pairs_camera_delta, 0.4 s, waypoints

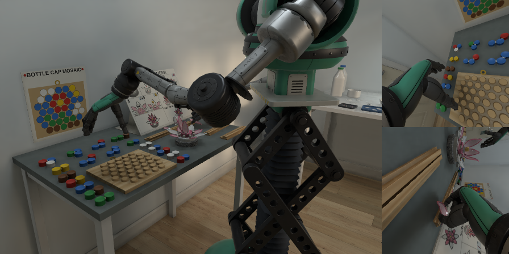R 21 -32 1475, -59 54 59, -54 27 -79, 13, tips 15 27 124, 15 66 125, 6 43 71, -10 40 64, -21 40 58. L -272 11 921, 0 95 32, 100 0 0, 96, tips 15 12 123, 21 -106 124, 4 -106 125, -13 -107 122, -28 -104 102. Base. Camera 476, 1 -95 -32

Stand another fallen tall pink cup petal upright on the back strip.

R: position x=-4 y=-10 z=-2 rotation rx=+0.0 ry=+0.2 rz=+0.1 grip=-3 thumb thumb_x=+0 thumb_y=+2 thumb_z=+0 index index_x=+0 index_y=-2 index_z=+0 middle middle_x=+0 middle_y=+0 middle_z=+0 ring ring_x=+0 ring_y=+0 ring_z=+1 little little_x=+0 little_y=+0 little_z=+0 | L: position x=+0 y=+0 z=+0 rotation rx=+0.0 ry=-0.1 rz=+0.1 | base forward=+0 left=+0 turn_left=+0.0
